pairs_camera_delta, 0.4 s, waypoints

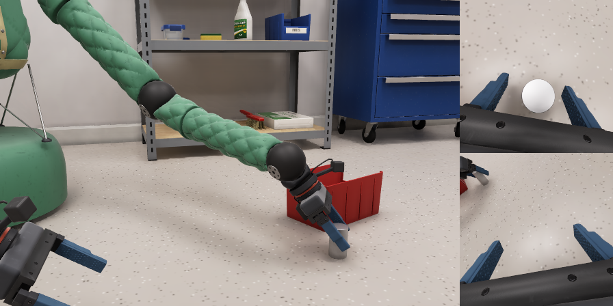R -197 192 578, 82 49 30, 14 34 -93, 110. L 252 184 915, 61 79 1, -27 21 -94, 83. Camera 426, -1 -98 -21

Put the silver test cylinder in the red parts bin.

R: position x=+0 y=+0 z=+0 rotation rx=+0.0 ry=+0.0 rz=-0.1 | L: position x=+1 y=+0 z=-1 rotation rx=-0.6 ry=+0.1 rz=+0.0 grip=-40
